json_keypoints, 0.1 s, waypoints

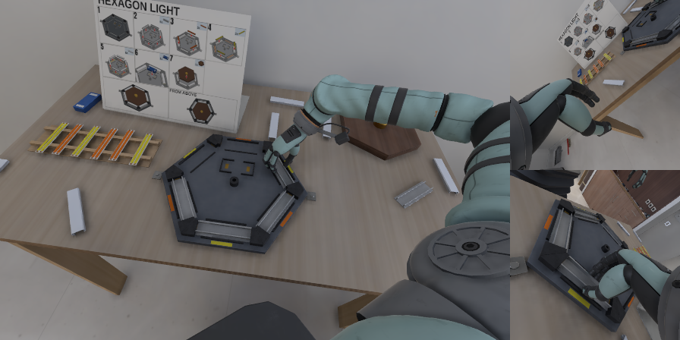R 428 -299 28, -3 1 -100, 9 100 1, 20, tips 12 24 104, 18 56 106, 4 57 105. L 371 300 171, 4 -3 -100, -87 50 -5, 41, tips 12 -12 104, 18 -66 106, 4 -66 105. Base. Head -28 45. Camera 137 -37 495, 52 -33 -79, -46 -88 7
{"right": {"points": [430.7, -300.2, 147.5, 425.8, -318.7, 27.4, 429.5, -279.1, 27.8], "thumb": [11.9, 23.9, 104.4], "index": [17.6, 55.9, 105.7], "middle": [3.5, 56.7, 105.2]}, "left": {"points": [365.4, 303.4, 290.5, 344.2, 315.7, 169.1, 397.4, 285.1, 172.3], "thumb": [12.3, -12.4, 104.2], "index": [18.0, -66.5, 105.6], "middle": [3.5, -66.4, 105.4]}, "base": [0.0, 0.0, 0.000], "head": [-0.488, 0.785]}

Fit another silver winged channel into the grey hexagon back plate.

{"right": {"points": [428.7, -300.5, 149.6, 426.5, -311.5, 29.4, 428.8, -286.2, 29.8], "thumb": [12.8, 29.4, 102.8], "index": [18.0, 50.0, 104.3], "middle": [3.6, 53.9, 104.3]}, "left": {"points": [365.8, 302.9, 290.8, 344.4, 315.3, 169.4, 398.0, 284.5, 172.6], "thumb": [12.4, -12.1, 104.2], "index": [17.9, -65.8, 105.6], "middle": [3.5, -67.0, 105.4]}, "base": [0.2, -0.3, 0.001], "head": [-0.487, 0.785]}
